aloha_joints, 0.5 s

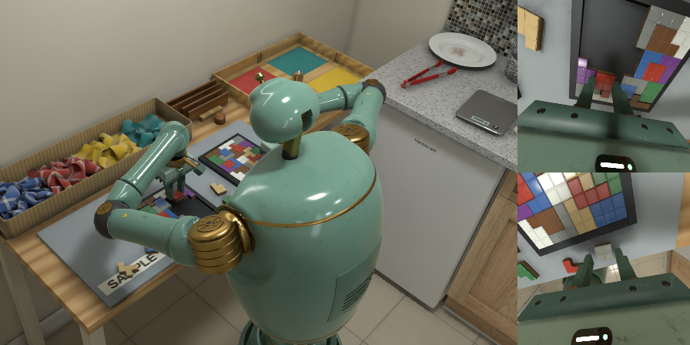R joints 90 72 -86 141 -133 106 41, 349 -271 47, -1 0 -100, -9 -100 0, 40. L joints 80 15 -71 99 118 -132 -54, 478 28 46, 0 0 -100, 0 100 0, 31. Torso joints 224. Base. Camera -439 812 1215, 46 -59 -67, -73 -67 9
[1.404, 0.268, -1.246, 1.733, 2.054, -2.302, -0.947, 0.28, 1.564, 1.263, -1.510, 2.469, -2.322, 1.842, 0.713, 0.36, 0.224, 0.000, 0.000, 0.000]

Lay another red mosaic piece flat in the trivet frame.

[1.390, 0.260, -1.244, 1.720, 2.032, -2.296, -0.960, 0.26, 1.564, 1.263, -1.510, 2.469, -2.322, 1.842, 0.712, 0.36, 0.224, 0.000, 0.000, 0.000]
